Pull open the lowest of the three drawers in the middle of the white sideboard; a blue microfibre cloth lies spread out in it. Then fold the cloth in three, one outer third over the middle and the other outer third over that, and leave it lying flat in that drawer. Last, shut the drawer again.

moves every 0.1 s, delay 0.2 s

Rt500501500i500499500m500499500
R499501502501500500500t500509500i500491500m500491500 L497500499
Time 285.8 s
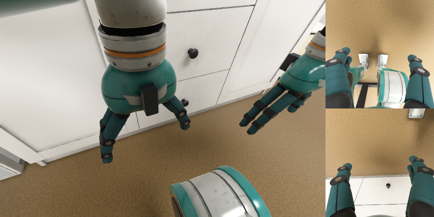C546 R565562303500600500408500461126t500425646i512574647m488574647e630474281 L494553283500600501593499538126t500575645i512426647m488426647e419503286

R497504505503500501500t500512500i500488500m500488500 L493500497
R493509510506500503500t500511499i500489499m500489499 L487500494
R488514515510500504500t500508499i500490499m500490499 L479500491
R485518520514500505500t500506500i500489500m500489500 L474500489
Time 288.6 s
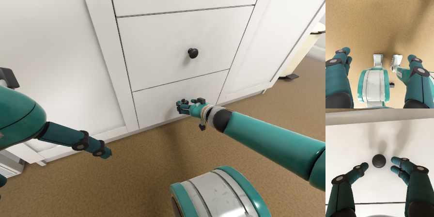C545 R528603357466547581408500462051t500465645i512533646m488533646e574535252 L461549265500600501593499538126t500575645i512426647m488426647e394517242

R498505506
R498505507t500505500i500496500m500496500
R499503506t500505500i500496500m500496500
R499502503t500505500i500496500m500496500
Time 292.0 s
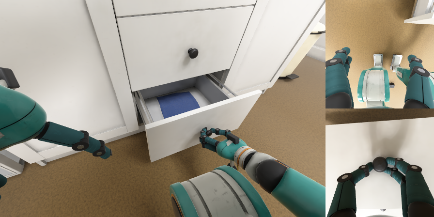C545 R546604316466547582407500462022t500479644i512521646m488513645e569525215 L461549265500600500593499538126t500575645i512426647m488426647e394517242

R516502461e509484483
R512502468e507488487
R508501478e505492492
R505502486
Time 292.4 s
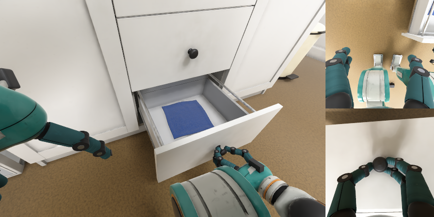C546 R550609303466547582408500462022t500479644i512521646m488513645e569522210 L459554269500600501593499538126t500575645i512426647m488426647e392522245

R503502493
hold
hold
Ri500473489m500480491
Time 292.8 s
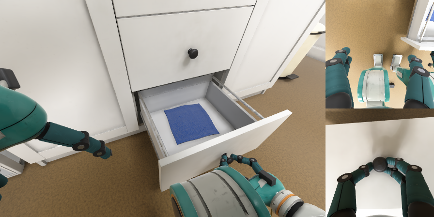C546 R553609296466547582408500462021t500479644i512521646m488513645e570520207 L459554269500600501593499538126t500575645i512426647m488426647e392522245

R500500500500500500500
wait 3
Rt500526488i500476491m500483493
Rt500511496i500490497m500493497
Rt500499500i500501500m500501500
Rt500498500i500502500m500502500
Rt500498500i500503500m500503500
Rt500497500i500503500m500503500
Rt500493500i500506500m500513500
Rt500493501i500504500m500515500
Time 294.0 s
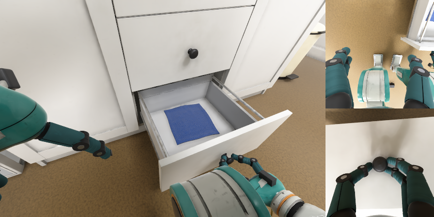C546 R554609296466547582408500462027t500476644i512524646m488516646e570520207 L459554269500600501593499538126t500575645i512426647m488426647e392522245

Rt500497501m500511500
Rm500504500
hold
R501497498
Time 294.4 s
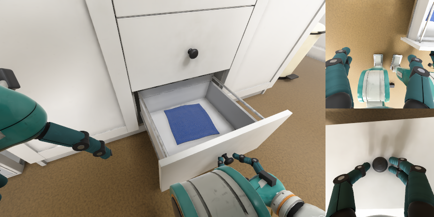C546 R554609296466547582408500462043t500469645i512529646m488529646e570520207 L459554269500600501593499538126t500575645i512426647m488426647e392522245

R502492494
R503481491
R503470491499500499500
R501460492
